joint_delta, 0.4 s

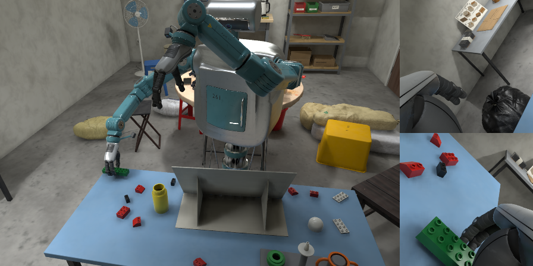R joints 17 58 -29 85 65 -37 -11, 471 -413 26, 0 0 -100, 95 32 0, 27, tips 15 26 124, 23 68 125, 6 68 125. L joints 108 4 -51 66 50 -109 46, 570 48 549, 0 0 -100, -100 0 0, 96, tips 15 12 123, 21 -106 124, 4 -106 125. Torso joints 340. Base. Camera 1133 511 859, -72 -47 -52, -53 85 -3

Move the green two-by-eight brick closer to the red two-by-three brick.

R492395565596116323968486t501510498i499495499m500495498
